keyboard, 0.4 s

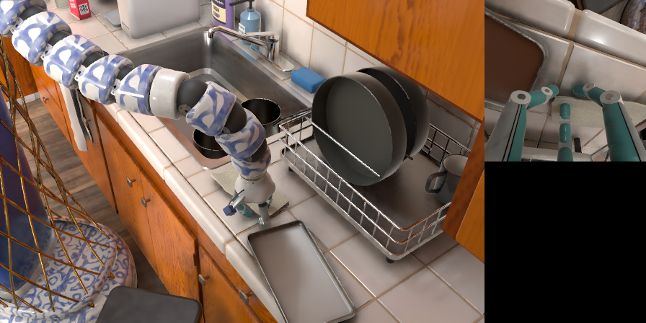R 38 945 860, 10 99 13, -37 -8 93, 29, tips 0 -21 147, 20 12 147, -20 11 147. Camera 964, 0 67 74, 100 0 0

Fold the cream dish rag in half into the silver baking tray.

> d3 w2 x15 thumb 0 6 0 index -5 -2 0 middle 5 -2 0
